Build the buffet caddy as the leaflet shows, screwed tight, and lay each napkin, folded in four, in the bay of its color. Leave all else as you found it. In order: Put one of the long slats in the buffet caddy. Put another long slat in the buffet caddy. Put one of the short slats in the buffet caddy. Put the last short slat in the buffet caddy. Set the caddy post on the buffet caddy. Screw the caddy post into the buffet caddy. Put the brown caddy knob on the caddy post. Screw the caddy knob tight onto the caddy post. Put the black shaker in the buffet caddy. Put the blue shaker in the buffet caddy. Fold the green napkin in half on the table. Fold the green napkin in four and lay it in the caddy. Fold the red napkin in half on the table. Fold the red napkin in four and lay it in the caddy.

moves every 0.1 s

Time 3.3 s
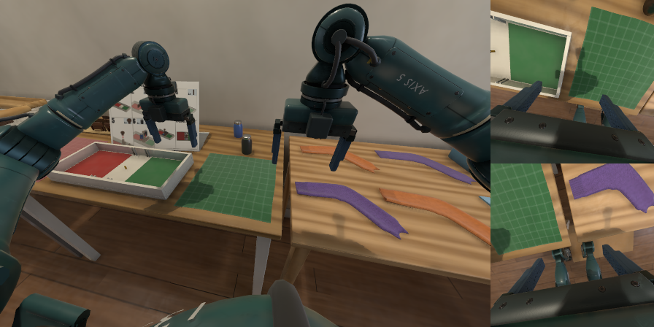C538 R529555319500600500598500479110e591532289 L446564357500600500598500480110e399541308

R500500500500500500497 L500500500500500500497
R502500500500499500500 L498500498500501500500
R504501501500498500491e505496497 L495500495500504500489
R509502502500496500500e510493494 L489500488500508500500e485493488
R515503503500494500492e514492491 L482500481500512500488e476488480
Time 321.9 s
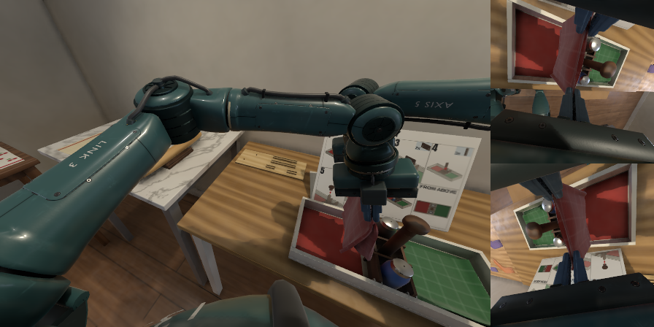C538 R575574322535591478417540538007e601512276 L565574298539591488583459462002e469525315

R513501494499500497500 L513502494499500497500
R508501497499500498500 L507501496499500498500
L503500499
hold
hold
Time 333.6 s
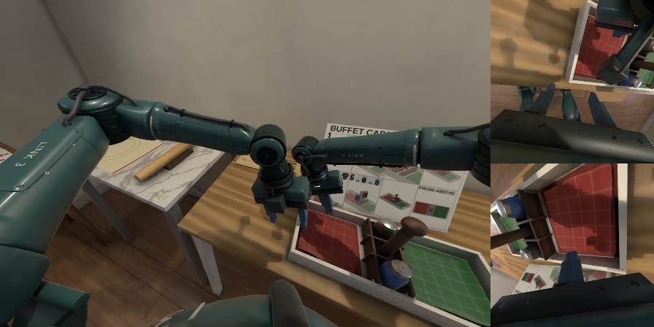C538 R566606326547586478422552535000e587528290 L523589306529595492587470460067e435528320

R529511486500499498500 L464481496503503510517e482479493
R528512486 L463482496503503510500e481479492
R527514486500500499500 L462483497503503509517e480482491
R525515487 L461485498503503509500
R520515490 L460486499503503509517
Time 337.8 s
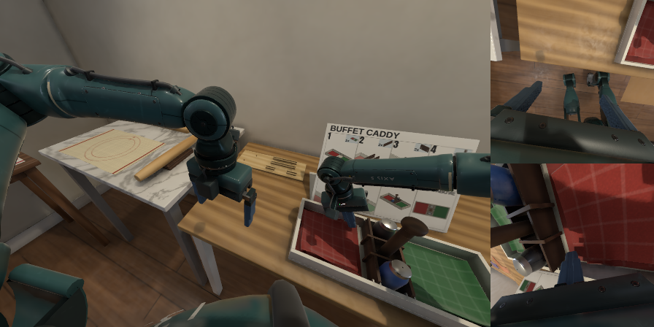C538 R583616321548585479422552535000e600535283 L487576305501600500587499451109e412515310

R491476500501500503500
R487470499501500503500
R484467499502500503500
R486473499501501503500
R491482499
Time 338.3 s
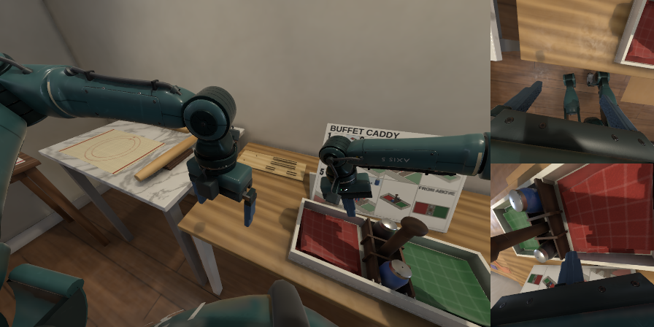C538 R577602321543588480420547537000e602527281 L487576305501600500587499451109e412515310

R496492500
hold
R500500500
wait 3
R497494500501499502514
R493485500501497504527
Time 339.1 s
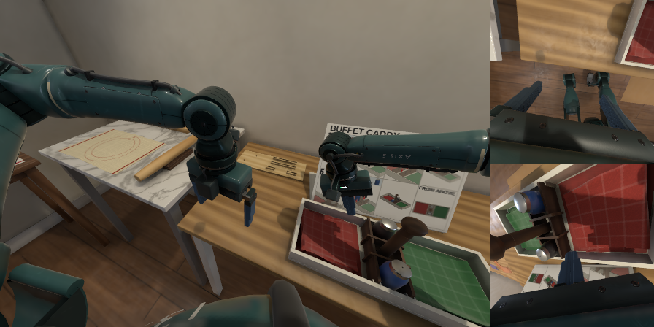C538 R576600321542589481419546537003e602526281 L487576305501600500587499451109e412515310

R487472498501495507500
R482463496502494510535
R480462491502493511500
R481466487502493511532
R482473483502493510500e511487484
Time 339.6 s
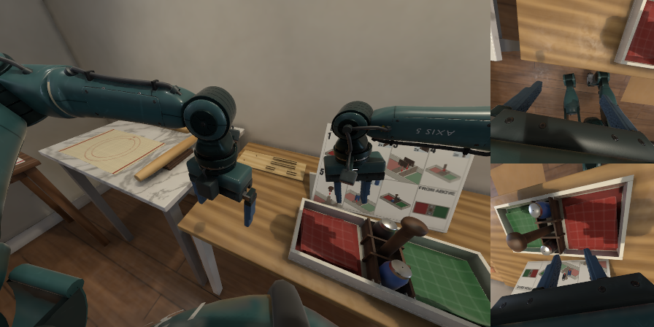C538 R567583317528595488409530528048e606519274 L487576305501600500587499451109e412515310

R484478479502494510528
R483480474502494509500
R482481470502493509525
R481483466502493509500
R479486461502494509521
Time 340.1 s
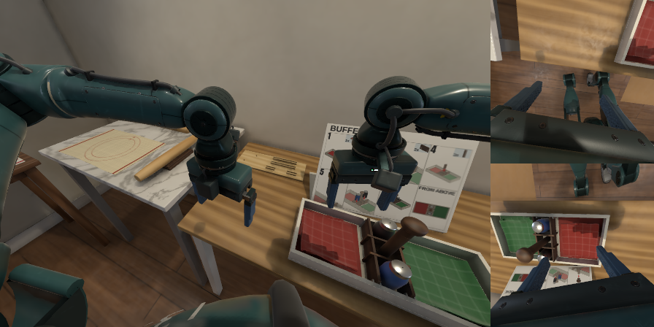C538 R557572303513599495402513517091e613515265 L487576305501600500587499451109e412515310

R477489457502494509500
R478492456502494508510e509495484
R483496466502495506500e506495488
R489499478501497504500e503498493
R494500490
